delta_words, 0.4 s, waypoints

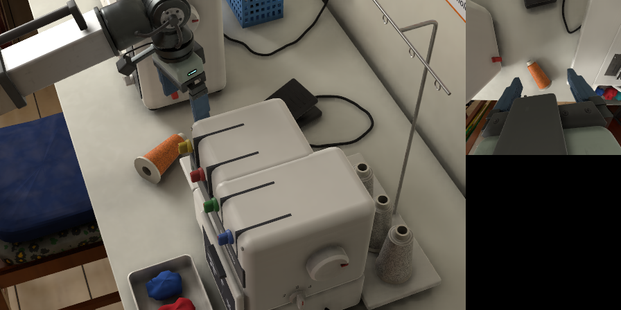R -118 964 938, 7 100 -1, 58 -5 -81, 94. Camera 1119, -3 76 64, 100 3 0

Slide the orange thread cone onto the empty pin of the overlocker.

R left 40 down 54 near 5 tipnear 6 ccw 18 tipleft 16
